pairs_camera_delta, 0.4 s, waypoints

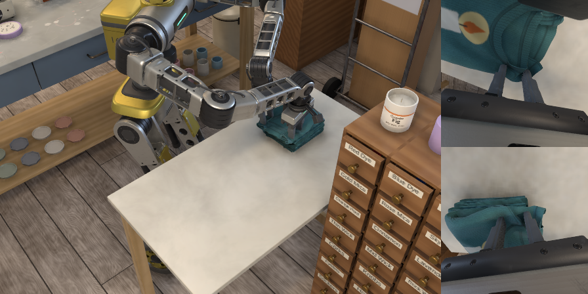R 241 -53 1570, 5 61 79, -64 63 -45, 33. L 153 -100 1622, 16 68 72, -64 62 -45, 29. Base. Camera 1139, -2 -72 -70

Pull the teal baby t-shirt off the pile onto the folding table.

R: position x=-1 y=+2 z=+0 rotation rx=-0.1 ry=-0.1 rz=+0.4 grip=-10 | L: position x=-2 y=+2 z=-1 rotation rx=-0.1 ry=+0.2 rz=+0.2 grip=-9
